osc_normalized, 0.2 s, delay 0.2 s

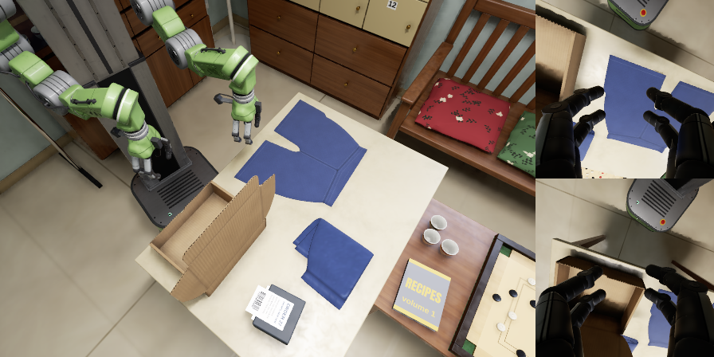R 420 -74 232, 0 1 -100, -56 83 1, 55, tips 18 -36 147, 18 35 147, -18 35 147, -18 -35 147. L 499 210 233, 0 0 -100, -57 82 0, 55, tips 18 36 147, 18 -35 147, -18 -35 147, -18 35 147. Base. Camera 1037 -130 995, -41 31 -86, 64 77 -2

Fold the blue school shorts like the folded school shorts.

[0.001, 0.010, 0.000, 0.000, 0.000, 0.000, 0.11, 0.000, 0.000, 0.000, 0.000, 0.000, 0.000, 0.000, 0.000, 0.000, 0.000, 0.000, 0.000, 0.001, 0.010, -0.003, 0.000, 0.000, 0.000, 0.12, 0.000, 0.000, 0.000, 0.000, 0.000, 0.000, 0.000, 0.000, 0.000, 0.000, 0.000, 0.000, 0.048, 0.241, -0.032]
